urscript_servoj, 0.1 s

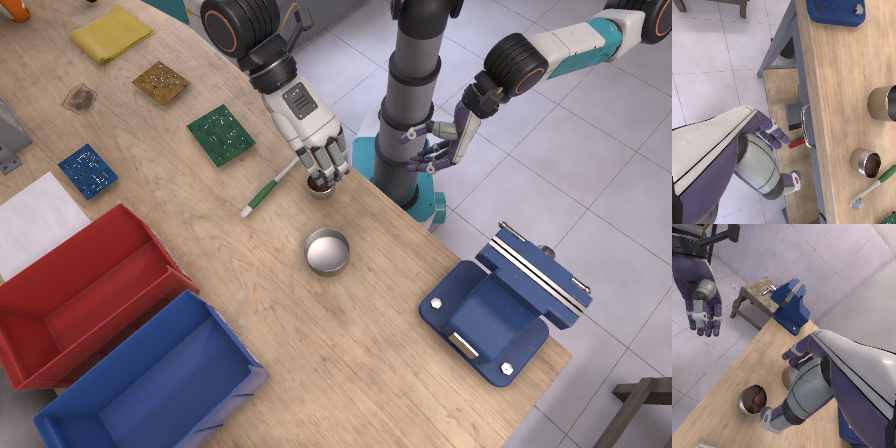R joints 33 75 -48 137 61 -53 15, 364 -189 275, 0 0 -100, 71 70 0, 75, tips 15 3 122, 21 93 122, 4 93 123, -12 94 120, -28 93 103. L joints 5 36 -49 131 29 -65 133, 294 -34 170, 0 -93 -37, -45 -32 83, 43, tips 15 -18 122, 21 -77 123, 4 -77 123, -12 -78 120, -27 -78 107. Torso joints 495. Camera 712 -132 782, -40 -6 -91, -3 100 -5
servoj([0.5716, 1.3147, -0.8343, 2.3892, 1.0697, -0.9184, 0.2630]) # right
rq_move(50) # right
set_thumb([0.015, 0.003, 0.122]) # right
set_index([0.021, 0.093, 0.122]) # right
set_middle([0.004, 0.093, 0.123]) # right
set_ring([-0.012, 0.094, 0.120]) # right
set_little([-0.028, 0.093, 0.103]) # right
servoj([0.0875, 0.6306, -0.8523, 2.2832, 0.5070, -1.1414, 2.3151]) # left
rq_move(136) # left
set_thumb([0.015, -0.018, 0.122]) # left
set_index([0.021, -0.077, 0.123]) # left
set_middle([0.004, -0.077, 0.123]) # left
set_ring([-0.012, -0.078, 0.120]) # left
set_little([-0.027, -0.078, 0.107]) # left
set_torso([0.495])

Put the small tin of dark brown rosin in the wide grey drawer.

servoj([0.5526, 1.3302, -0.8393, 2.3923, 1.0567, -0.8939, 0.2634]) # right
rq_move(49) # right
set_thumb([0.015, 0.002, 0.121]) # right
set_middle([0.004, 0.094, 0.123]) # right
servoj([-0.0040, 0.6291, -0.8166, 2.2006, 0.5336, -0.9753, 2.3448]) # left
set_thumb([0.015, -0.019, 0.122]) # left
set_middle([0.004, -0.076, 0.123]) # left
